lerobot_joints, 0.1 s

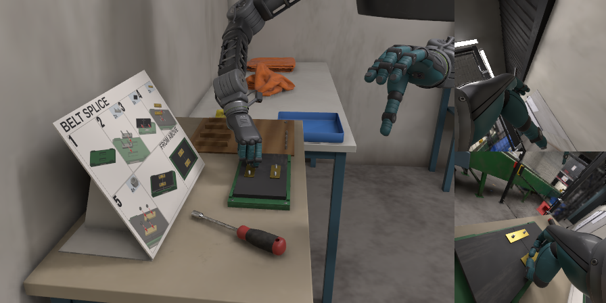R joints 50 41 -85 89 86 -33 -42, 483 -85 23, 5 6 -100, 24 97 7, 0, tips 18 35 106, 19 56 108, 6 45 63, -10 42 56. L joints -10 45 -14 130 -44 -52 78, 539 324 299, 79 22 -57, -55 -15 -82, 96, tips 15 12 123, 21 -106 124, 4 -106 125, -13 -107 122. Torso joints 551. Base. Camera 1045 698 479, -49 -78 -39, -84 54 -2
{"right_j1.pos": 49.8, "right_j2.pos": 41.3, "right_j3.pos": -84.5, "right_j4.pos": 89.1, "right_j5.pos": 85.8, "right_j6.pos": -32.6, "right_j7.pos": -42.4, "right_grip.pos": 0, "right_thumb_x.pos": 18.2, "right_thumb_y.pos": 35.3, "right_thumb_z.pos": 105.9, "right_index_x.pos": 19.1, "right_index_y.pos": 55.6, "right_index_z.pos": 108.5, "right_middle_x.pos": 6.5, "right_middle_y.pos": 44.7, "right_middle_z.pos": 63.0, "right_ring_x.pos": -9.9, "right_ring_y.pos": 41.9, "right_ring_z.pos": 56.3, "left_j1.pos": -9.6, "left_j2.pos": 45.3, "left_j3.pos": -14.3, "left_j4.pos": 129.6, "left_j5.pos": -43.9, "left_j6.pos": -52.3, "left_j7.pos": 77.9, "left_grip.pos": 100, "left_thumb_x.pos": 15.0, "left_thumb_y.pos": 12.0, "left_thumb_z.pos": 123.1, "left_index_x.pos": 21.1, "left_index_y.pos": -105.7, "left_index_z.pos": 124.2, "left_middle_x.pos": 4.0, "left_middle_y.pos": -106.2, "left_middle_z.pos": 125.3, "left_ring_x.pos": -12.5, "left_ring_y.pos": -106.9, "left_ring_z.pos": 121.6, "t1.pos": 551.4, "forward.pos": 0.0, "left.pos": 0.0, "turn_left.pos": 0.0}

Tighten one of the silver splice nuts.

{"right_j1.pos": 46.7, "right_j2.pos": 43.2, "right_j3.pos": -83.5, "right_j4.pos": 94.6, "right_j5.pos": 61.2, "right_j6.pos": -28.6, "right_j7.pos": -8.6, "right_grip.pos": 0, "right_thumb_x.pos": 18.3, "right_thumb_y.pos": 43.0, "right_thumb_z.pos": 102.0, "right_index_x.pos": 20.5, "right_index_y.pos": 46.7, "right_index_z.pos": 103.4, "right_middle_x.pos": 6.4, "right_middle_y.pos": 44.2, "right_middle_z.pos": 63.6, "right_ring_x.pos": -9.9, "right_ring_y.pos": 42.4, "right_ring_z.pos": 55.8, "left_j1.pos": -9.6, "left_j2.pos": 45.4, "left_j3.pos": -14.2, "left_j4.pos": 129.7, "left_j5.pos": -43.8, "left_j6.pos": -52.4, "left_j7.pos": 77.9, "left_grip.pos": 100, "left_thumb_x.pos": 15.0, "left_thumb_y.pos": 11.9, "left_thumb_z.pos": 123.1, "left_index_x.pos": 21.1, "left_index_y.pos": -105.6, "left_index_z.pos": 124.2, "left_middle_x.pos": 4.0, "left_middle_y.pos": -106.2, "left_middle_z.pos": 125.3, "left_ring_x.pos": -12.6, "left_ring_y.pos": -106.9, "left_ring_z.pos": 121.5, "t1.pos": 550.7, "forward.pos": -0.1, "left.pos": -0.1, "turn_left.pos": 0.0}
